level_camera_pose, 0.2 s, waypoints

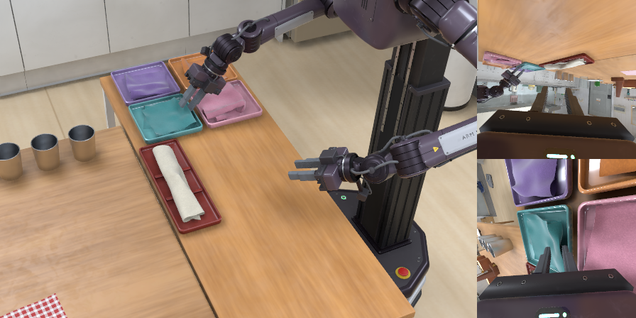R -118 1299 1682, -56 79 -23, 72 61 33, 22. L 171 1183 1282, -84 41 37, -40 0 -91, 34. Base. Camera 1339, 2 67 74, 100 -3 0
R471825671444579477572561533022 L543796571416541537460500409034 B500500500

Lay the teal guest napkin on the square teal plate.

R473820671444579477572561534022
